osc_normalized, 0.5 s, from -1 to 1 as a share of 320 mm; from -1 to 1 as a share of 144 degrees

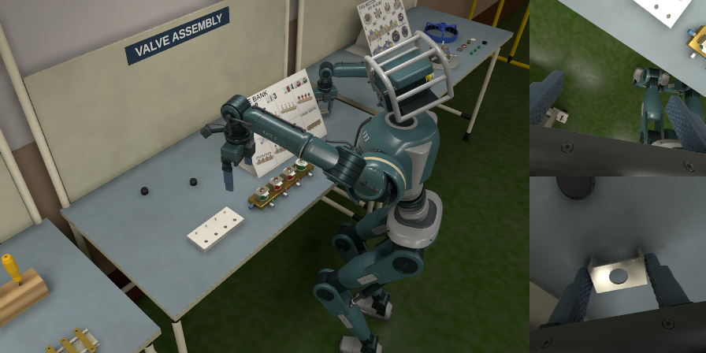R 413 -466 846, -1 1 -100, -80 -60 0, 57. L 395 427 1188, 0 0 -100, 0 -100 0, 110. Base. Camera -59 1302 2039, 30 -69 -66, -92 -40 0

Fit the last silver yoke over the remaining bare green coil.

[-0.005, 0.004, 0.051, 0.000, 0.000, 0.000, 0.13, 0.000, 0.000, 0.000, 0.000, 0.000, 0.000, -1.00, 0.000, 0.000, 0.000]
